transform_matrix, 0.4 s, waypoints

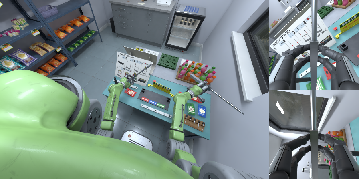R 646 -317 347, 76 -65 -2, -11 -9 -99, 13, tips 18 -14 145, 18 15 146, -18 15 146, -18 -14 146. L 550 267 250, 86 -6 -50, -36 -77 -53, 13, tips 18 14 146, 18 -15 146, -18 -15 145, -18 14 145. Base. Camera 96 27 916, 47 21 -86, 40 -92 0
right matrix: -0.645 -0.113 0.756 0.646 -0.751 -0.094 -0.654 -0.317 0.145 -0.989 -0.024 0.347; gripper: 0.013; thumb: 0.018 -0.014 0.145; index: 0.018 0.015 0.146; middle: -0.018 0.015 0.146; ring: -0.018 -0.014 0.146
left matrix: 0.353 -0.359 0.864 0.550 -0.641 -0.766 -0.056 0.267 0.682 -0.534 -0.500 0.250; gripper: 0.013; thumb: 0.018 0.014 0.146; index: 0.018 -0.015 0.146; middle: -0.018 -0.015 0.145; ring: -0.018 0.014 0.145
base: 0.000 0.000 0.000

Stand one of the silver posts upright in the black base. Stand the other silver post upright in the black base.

right matrix: -0.439 -0.197 0.876 0.642 -0.732 -0.487 -0.477 -0.268 0.521 -0.851 0.070 0.335; gripper: 0.000; thumb: 0.018 0.018 0.125; index: 0.018 -0.032 0.112; middle: -0.018 -0.031 0.113; ring: -0.018 0.031 0.113
left matrix: 0.277 -0.214 0.937 0.575 -0.482 -0.874 -0.058 0.220 0.831 -0.436 -0.345 0.251; gripper: 0.000; thumb: 0.018 -0.019 0.126; index: 0.018 0.031 0.112; middle: -0.018 0.030 0.112; ring: -0.018 -0.029 0.115
